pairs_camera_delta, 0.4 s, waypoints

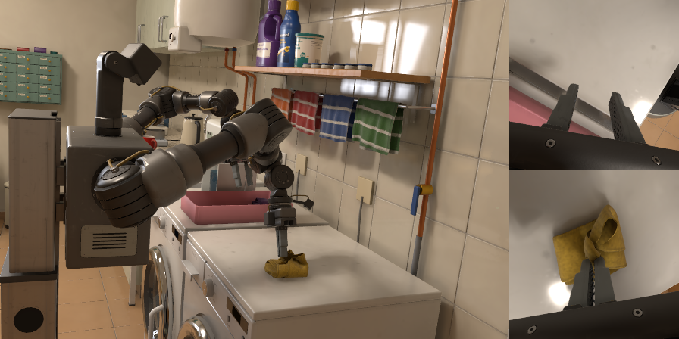R 78 231 1387, 4 99 -15, 33 -16 -93, 4. L -35 45 1680, 17 98 -10, -75 6 -66, 40. Base. Camera 1375, 8 -98 -18

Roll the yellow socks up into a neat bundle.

R: position x=-3 y=+12 z=+11 rotation rx=+0.3 ry=+1.1 rz=+0.1 grip=+2 | L: position x=+0 y=+0 z=+0 | base forward=+0 left=+0 turn_left=-0.1
